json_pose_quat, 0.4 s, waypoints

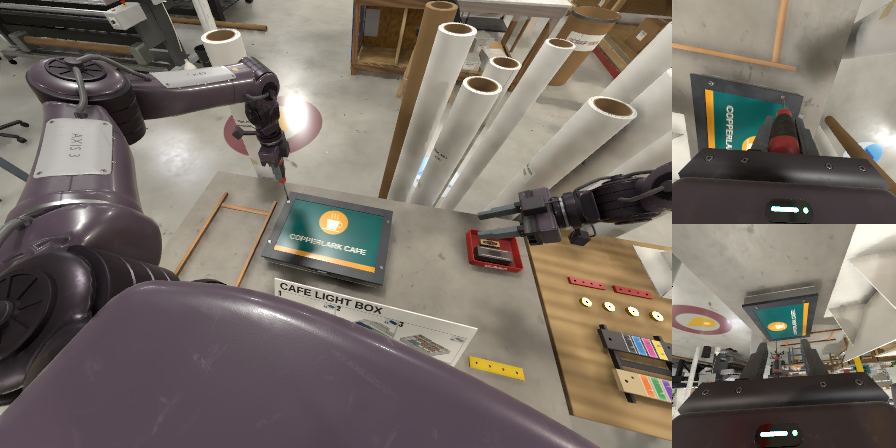R 517 -185 1173, -6 70 -71, -100 -8 1, 47. L 546 407 1091, 0 0 -100, 96 27 0, 29. Base. Head 23 57. Camera 121 28 1620, 49 21 -84, 39 -92 0
{"right": {"position": [0.517, -0.185, 1.173], "rotation": [0.257, -0.678, 0.628, 0.284], "gripper": 0.047}, "left": {"position": [0.546, 0.407, 1.091], "rotation": [0.001, -0.605, -0.796, 0.000], "gripper": 0.029}, "base": [0.000, 0.000, 0.000], "head": [0.399, 1.000]}

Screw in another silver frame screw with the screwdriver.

{"right": {"position": [0.517, -0.185, 1.175], "rotation": [0.258, -0.678, 0.628, 0.283]}, "left": {"position": [0.546, 0.407, 1.094], "rotation": [-0.001, -0.230, -0.973, -0.001], "gripper": 0.000}}
